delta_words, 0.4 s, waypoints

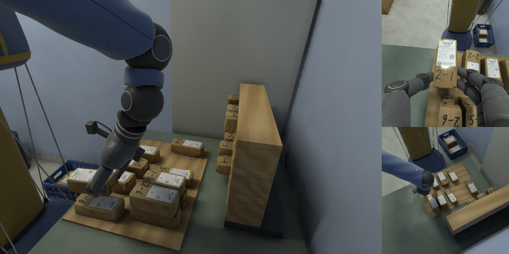R -208 369 398, -46 88 13, 21 -4 98, 45, tips 0 -35 176, 15 33 178, -15 33 178. Base. Camera 503, 1 47 88, 100 -2 0

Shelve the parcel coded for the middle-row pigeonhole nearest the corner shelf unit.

R right 23 up 35 away 39 tipaway 7 ccw 25 tipright 11 close 15t500517495i500486497m500486497 B500500500
